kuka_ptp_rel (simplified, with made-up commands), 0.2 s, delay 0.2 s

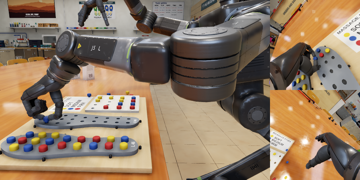R joints 112 27 -64 86 -113 102 -129, 582 -117 323, 0 0 -100, 100 0 0, 96, tips 15 -12 123, 21 106 124, 4 106 125, -13 107 122, -28 104 102. L joints 78 52 -69 92 55 -64 39, 619 285 25, 0 1 -100, -100 5 0, 4, tips 18 -33 106, 19 -60 108, 6 -45 62, -10 -43 56, -22 -42 51. Torso joints 180. Camera 346 770 230, 6 -97 -22, -100 -6 1

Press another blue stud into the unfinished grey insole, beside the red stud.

L: PTP_REL {A1 -0.12, A2 -0.14, A3 -0.03, A4 -0.31, A5 -0.07, A6 0.21, A7 -0.11}
L: GRIP(0.0)
